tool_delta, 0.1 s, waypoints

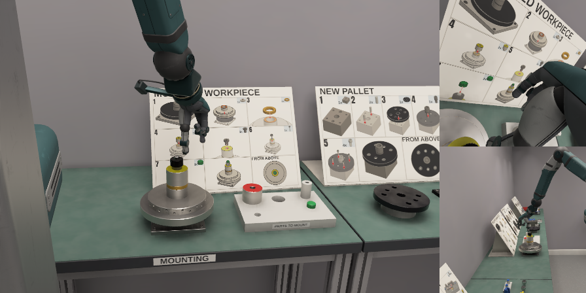R -52 305 844, 0 100 0, 41 0 91, 46, tips 15 5 123, 15 89 124, 6 43 74. Camera 483, 1 35 94, 100 -3 0

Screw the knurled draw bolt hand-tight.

R500492501499497495489t501508490i501489484m500500499
